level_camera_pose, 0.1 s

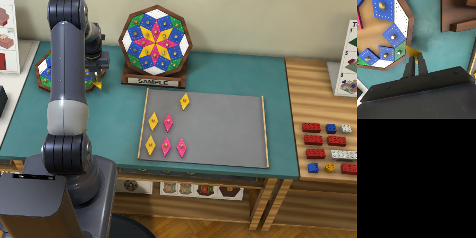R -270 1222 1140, 0 100 0, 100 0 3, 11. Base. Camera 1296, 3 79 61, 100 -4 0
R433806535500600500600500503011 B500500500

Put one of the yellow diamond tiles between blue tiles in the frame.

R422805543500600500600500510000
